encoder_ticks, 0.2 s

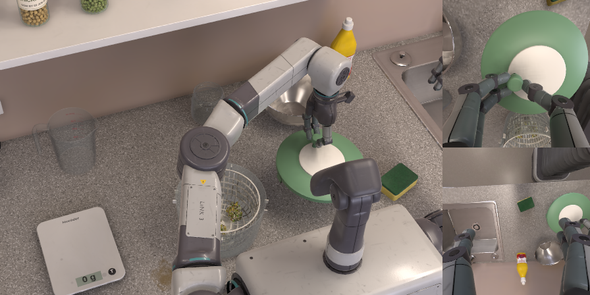R joints 22 127 -1 92 -53 104 91, 373 -489 412, 0 0 -100, 0 100 0, 126, tips 0 -75 146, 12 74 147, -12 74 147. L joints 105 -15 -92 49 -80 92 -115, 490 -215 175, 1 0 -100, -100 0 -1, 13, tips 0 15 145, 12 -17 147, -12 -13 146. Torso joints 280. Camera -524 485 1531, 60 -26 -76, -36 -93 3
2294,3493,2032,3095,1447,3231,3081,126,0,-75,146,12,74,147,-12,74,147,3242,1877,1003,2610,1134,3098,735,13,0,15,145,12,-17,147,-12,-13,146,280

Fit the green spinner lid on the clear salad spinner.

2294,3493,2032,3094,1447,3231,3081,126,0,-75,146,12,74,147,-12,74,147,3283,1876,1030,2590,1154,3141,723,0,0,-11,131,12,5,138,-12,4,138,280
